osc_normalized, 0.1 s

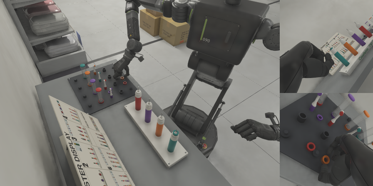R 295 -424 0, 1 0 -100, 94 -35 0, 17, tips 17 25 107, 17 69 108, 6 43 74, -10 40 66, -21 39 60. L 386 249 118, 55 -57 -61, -24 59 -77, 0, tips 35 -65 102, 21 -42 64, 6 -40 64, -10 -38 59, -22 -37 55. Base. Camera 916 159 741, -57 -40 -72, -59 80 2

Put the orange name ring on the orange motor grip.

[-0.005, 0.001, -0.010, 0.000, 0.000, 0.000, 0.65, 0.000, 0.000, 0.000, 0.000, 0.000, 0.000, 0.000, 0.000, 0.000, 0.000, 0.000, 0.000, 0.000, 0.000, 0.000, 0.000, 0.000, 0.000, 0.000, 0.000, 0.000, 1.00, 0.000, 0.000, 0.000, 0.000, 0.000, 0.000, 0.000, 0.000, 0.000, 0.000, 0.000, 0.000, 0.000, 0.000, 0.000, 0.000, 0.000, 0.000]
